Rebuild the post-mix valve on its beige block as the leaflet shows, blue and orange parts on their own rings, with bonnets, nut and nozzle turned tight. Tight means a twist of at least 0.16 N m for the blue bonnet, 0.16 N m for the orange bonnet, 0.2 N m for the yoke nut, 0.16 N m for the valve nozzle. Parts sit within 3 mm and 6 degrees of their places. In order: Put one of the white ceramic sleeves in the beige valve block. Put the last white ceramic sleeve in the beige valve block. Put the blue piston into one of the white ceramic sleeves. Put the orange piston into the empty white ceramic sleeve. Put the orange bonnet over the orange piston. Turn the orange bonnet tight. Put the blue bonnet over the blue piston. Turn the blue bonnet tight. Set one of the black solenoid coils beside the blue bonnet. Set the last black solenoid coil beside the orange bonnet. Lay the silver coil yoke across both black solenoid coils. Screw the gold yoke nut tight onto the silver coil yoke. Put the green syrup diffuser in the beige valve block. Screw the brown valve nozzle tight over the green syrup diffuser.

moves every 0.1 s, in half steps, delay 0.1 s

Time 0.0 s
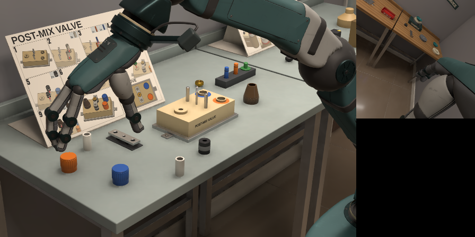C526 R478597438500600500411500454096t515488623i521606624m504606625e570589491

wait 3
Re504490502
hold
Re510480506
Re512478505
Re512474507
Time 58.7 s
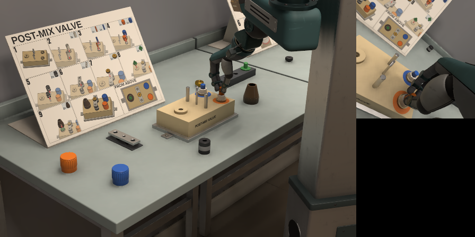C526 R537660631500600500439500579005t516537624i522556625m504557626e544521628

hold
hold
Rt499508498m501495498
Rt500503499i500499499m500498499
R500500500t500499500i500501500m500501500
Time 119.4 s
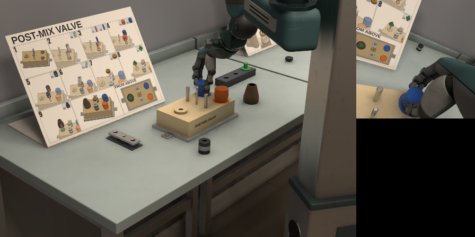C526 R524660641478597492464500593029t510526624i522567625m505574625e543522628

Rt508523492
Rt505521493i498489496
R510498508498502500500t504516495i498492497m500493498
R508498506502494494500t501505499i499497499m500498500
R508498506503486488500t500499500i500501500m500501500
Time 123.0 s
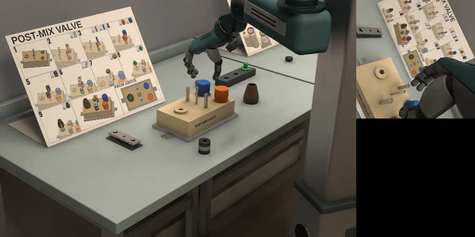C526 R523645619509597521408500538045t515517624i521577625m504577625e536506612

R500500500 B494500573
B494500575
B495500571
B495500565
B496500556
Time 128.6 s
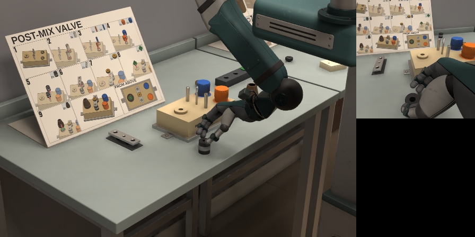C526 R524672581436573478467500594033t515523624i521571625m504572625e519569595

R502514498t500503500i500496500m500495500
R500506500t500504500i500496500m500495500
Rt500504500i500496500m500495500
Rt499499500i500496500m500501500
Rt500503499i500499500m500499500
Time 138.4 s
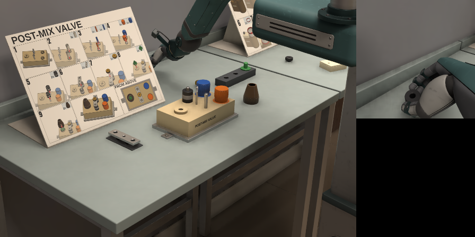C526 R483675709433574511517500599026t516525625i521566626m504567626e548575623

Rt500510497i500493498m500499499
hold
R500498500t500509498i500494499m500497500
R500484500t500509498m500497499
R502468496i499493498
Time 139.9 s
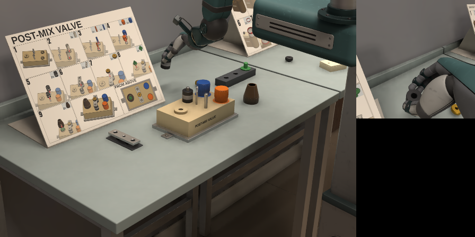C526 R499654676433573510515499599022t515528624i522564625m504567625e544534626

R541474404498496500500
R543476404
R543478404500496500500
R543480402500494500500
R543480402500494500500
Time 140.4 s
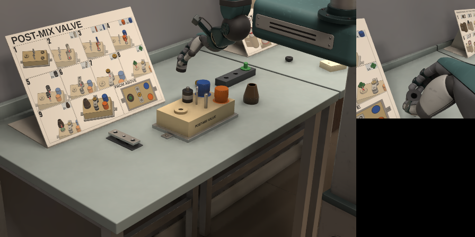C526 R511647652433573508512500599022t515528624i522564625m504567625e543523623

R543482402500494500500
R543486402498494500500t502511497i499492498
R543490404498494500500
R538498414500494500500
R533508428500494502500
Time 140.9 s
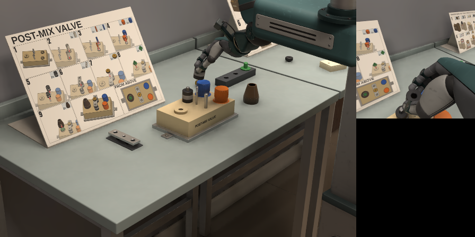C526 R523643628433574505507500600022t515528624i521564625m504567625e540523620

R522520451
R511528473
R502522490500498500500
R500508496
hold
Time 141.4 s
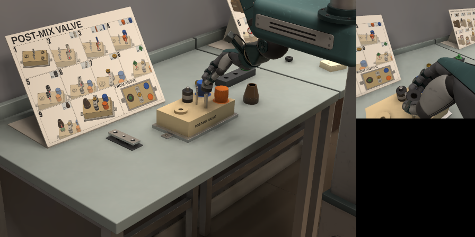C526 R527648619432573503505500600022t515528624i521564625m504567625e537533620

hold
R496506502
R494514502
R496518500
R500518500
R500520500
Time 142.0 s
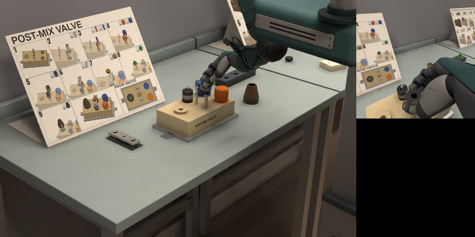C526 R526650619432573503504500600022t516528624i521564625m504567625e536536620

R500526500
R500528498
R498528500500500500500
R500528498
R500528500
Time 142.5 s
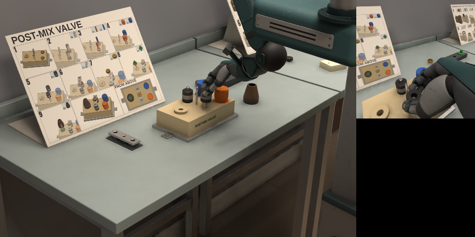C526 R526657619432573503504500600022t516528624i521563625m504567625e536544621

R500520500
R500512500
hold
hold
hold
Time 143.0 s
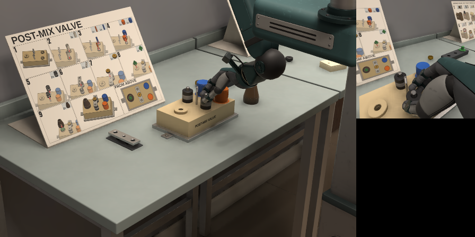C526 R526661619432573503504500600022t516528624i521563625m504567625e536547621

Rt500506499i500496499m500498499
Rt499500500i500499500m500500501
Rt500498500i500502500m500502500
Rt500496500i500504500m500504500
hold
hold
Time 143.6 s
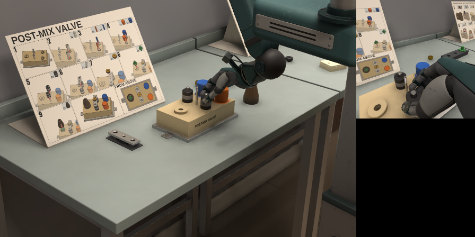C526 R526661619432573503504500600027t516526624i521566625m505569625e536547621

Rt500500499m500503500
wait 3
Rt500500501
Rm499501500
hold
R500490500
R500476500
R498458498500498496500t500488500i500514500m500513501
R494442496502492490500t500476500i500526500m500523501
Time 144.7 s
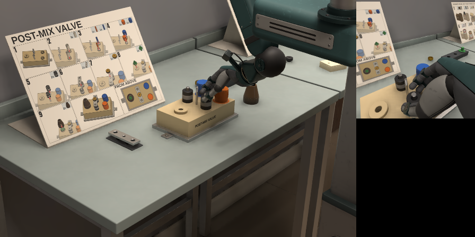C526 R526659619432573503504500600031t516524624i522568625m504572625e536544621

R480442491503484486500t500470500i499531500m500528501
R457462484503476484500t500477499i499522499m500522499
R439482477503470484500t500485498i500512498m500512499
R429494471503468484500
R426502470505466486500
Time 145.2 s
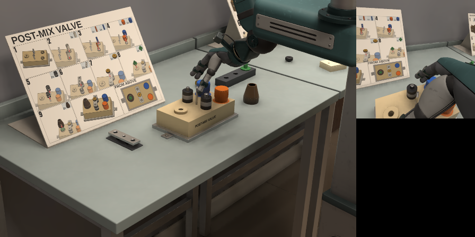C526 R519648616441581494488498599096t515491624i521603625m504605625e532526614

R428510469505466486500
R428516467505468484500
R426520468505468484500
R424524468505468486500
R424526466507468486500i500501500
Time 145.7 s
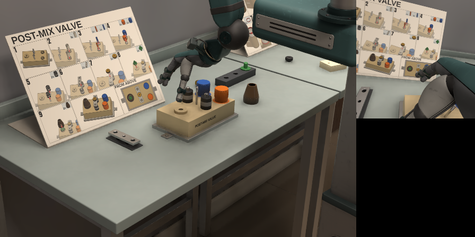C526 R500652608457589483459497591096t515488623i521605625m504606625e524521602

R424530466507468486500
R424532466507468484500
R428534467507470486500
R437534471507474488500
R453534476506482492500
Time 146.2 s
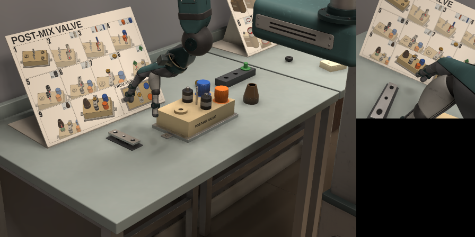C526 R482660599475594479435499576096t515488623i521606624m504606625e516524591

R469532485502490498500
R484524493
R494512496
R500504498500500500500
hold
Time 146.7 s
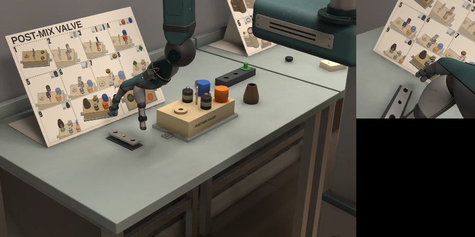C526 R474667596480596479428500569096t515488623i521606624m504606625e513530587

hold
R496504496500498500500
R492510492500496500500
R489520489500496500500
R489526489500496500500
R492534492
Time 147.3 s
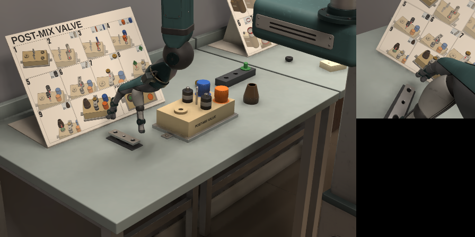C526 R473669595481596479427500568096t515488623i521606624m504606625e512532586

R496536496500498500500
R500530498
R500520500t500510501i500492501m500494500
R502512500i500491501m500488500
Rt500508501
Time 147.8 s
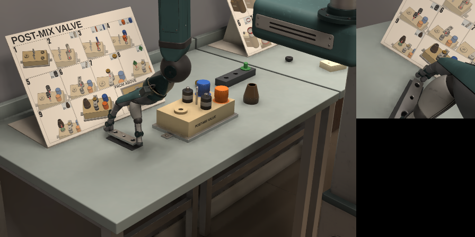C526 R472677593481596479426500567096t515490624i521603625m504605625e511540586

Rt500503501i500498501m500501500
Rt499508501i500496501m500501500
Rt499511502i500495501m500499500
hold
R498502502502498500500t500509501i499494501
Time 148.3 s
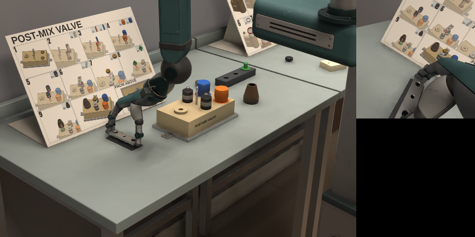C526 R472678593481596479426500567090t515495624i522600625m504601625e511540586

R498502500506492496500
R498504498510484492500
R498504498513480489500
R498502498513478489500
R498502498514478491500
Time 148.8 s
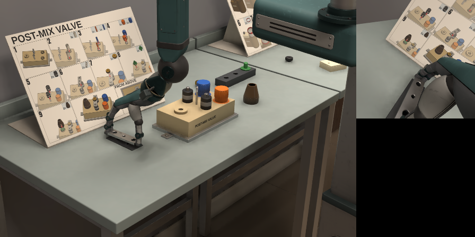C526 R472678593487598483420500560090t516495624i521600625m504600625e511540585

R498502498514478491500
R500502498514478493500
R500500496514478493500
R500500496514478493500
R498502496514478493500
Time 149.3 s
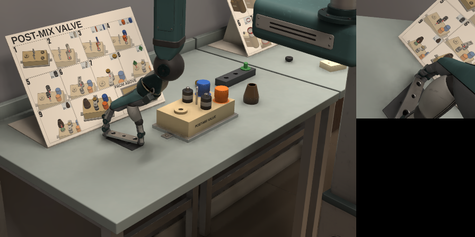C526 R472678593497600494410500543090t516495624i521600625m504600625e511538584

R498502498514478495500
R500500498514480495500
R500498498510486498500
hold
R500498500
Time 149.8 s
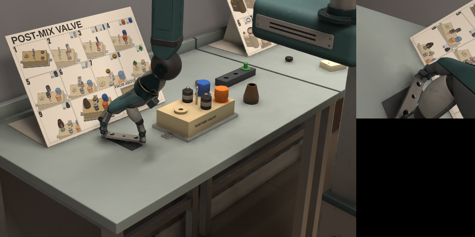C526 R472678593502600505404500526090t515495624i521600625m504600625e510538583

hold
hold
hold
R500484500t499512502i501491502m500496501
R502464502
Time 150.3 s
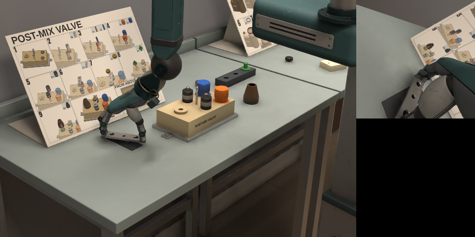C526 R472678593501600505403500526090t515495624i521600625m504600625e510538583

R510442508500502500500
R523430515500506500500t501513502
R541424528500510500500
R560426541500514500500
R577436552500518500500
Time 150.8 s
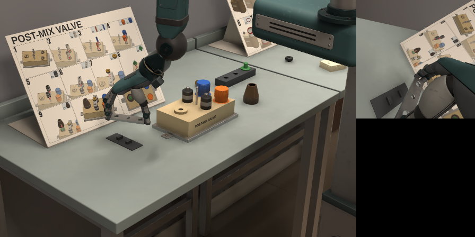C526 R476664596501600505404500530090t515495624i522599625m504600626e514523585

R585448558500522498500
R589456560500524498500
R591460562500526498500
R595470563500528500500
R595484565500528500500
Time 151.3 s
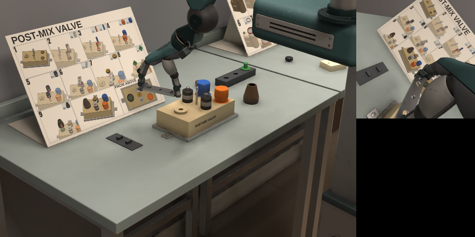C526 R497650609502600504412500547090t515495624i522600625m504600626e525509596

R587494560500526498500
R575500552500524498500
R554510539500518500500
R537520526502512500500
R519516515
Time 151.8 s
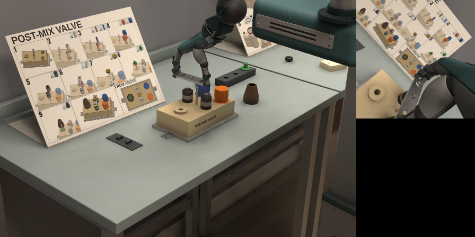C526 R517648622503600503424500565090t515495624i522600625m504600626e536508608

Rt502512502i499491502
R502500502500500498500
hold
hold
R502506502502498500500
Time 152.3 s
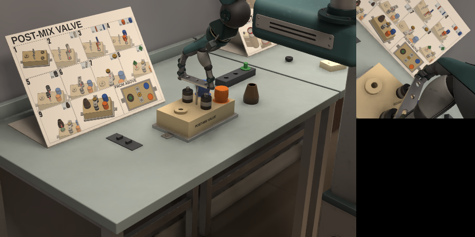C526 R519651624504600504426500567090t516495625i521600626m504600626e537510611

R502512500
R500516500
R500518500
R500524500t499513501m500497500
R500528500
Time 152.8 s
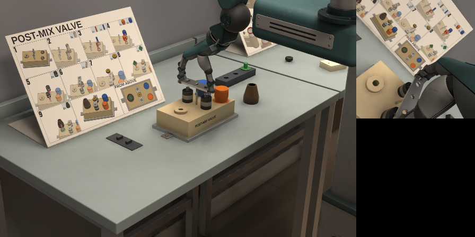C526 R520654624504600505425500566090t516495625i521600626m504600626e536513612

R500524500
R500512500
hold
hold
Rt500509501i500493501m500497500
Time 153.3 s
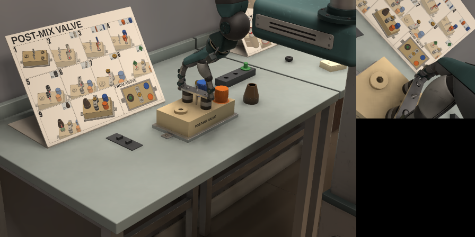C526 R520658624504600505425500566090t516495624i521600625m504600626e534518613

Rt500503500i500498500m500499500
Rt500499500i500501500m500501500
Rt500497500i500503500m500504500
Rt500496500i500504500m500505500
Rt500494499i500504499
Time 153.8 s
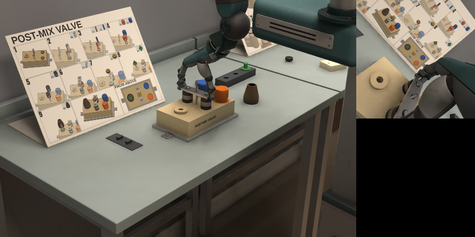C526 R520658624504600505425500566094t516493624i521602625m504602626e534518613

Rt500496499
Rm500501500
hold
R500488500
R500472500t500504502i500498501m500498500
R502452508500502500500t500517501i500488501m500489499
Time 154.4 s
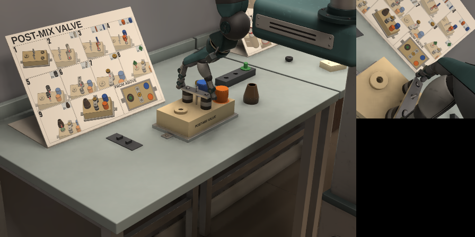C526 R520658624504600505425500566096t516487623i521606624m504606626e535517613

R503440518498506500500t500516501m500489500
R504452550498512500500t500511500i500488500m500488500
R504476586498520500500i500489500m500488500
R505494610498524502500i500488500m500488500
R506500616498524502500t500502498i500489500m500488500
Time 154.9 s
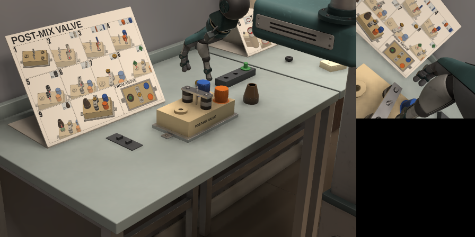C526 R520647636503600503432500574067t515505626i521587626m504588625e544506614

R510506614498522502500t500509500i500495500m500490500
R510514614500520502500t500512500i500495500m500495500
R510522614500518502500t500511500i500496500m500497500
R509528612500518502500t500501500i500496500m500498500
R509540606500516502500t499500500i500498500
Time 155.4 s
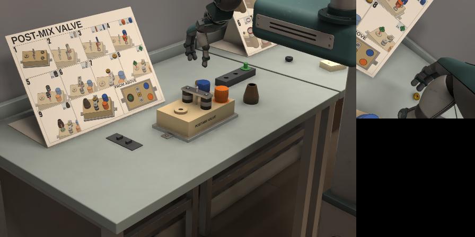C526 R522649662502600501446500584047t515515625i521577626m504577625e550511622

R509552598500514502500t500502500i500498500
R508556586500512502500t500501500i500500499
R508552574500510502500t500503500i500501500
R505546554502506502500i500501500
R504540532502504502500
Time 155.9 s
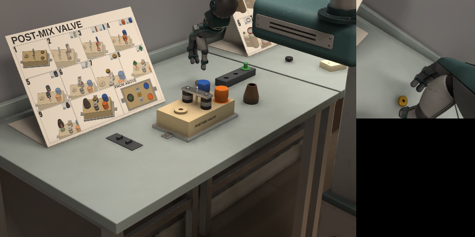C526 R523662686501600499457501590044t515516625i521575625m504575625e554528630

R503526514
hold
R502502502
hold
R500502500t500503500i500498500m500497500
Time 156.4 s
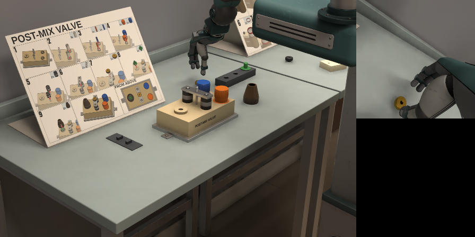C526 R524667691500600500458500591042t515518625i521575625m504575625e555535632

R500512500t500504500m500499500
R500528500t500502500i500499500m500499500
R500540500t500501500i500499500m500499500
R500544500t500505499i500496500m500497500
R500536500t500505500i500495500m500495500
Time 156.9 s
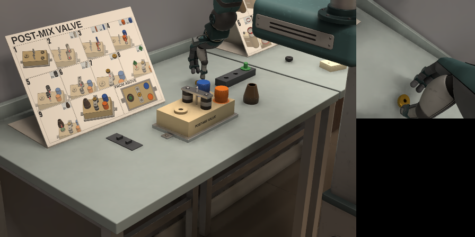C526 R524672691500600500458500591038t515521625i521574625m504573625e555540632

R500526500t500505500i500495500m500495500
R500516500t500504500i500495500m500495500
R500508498t500504500i500495500m500495500
Rt500504500i500495500m500495500
R500500500t500504500i500495500m500495500
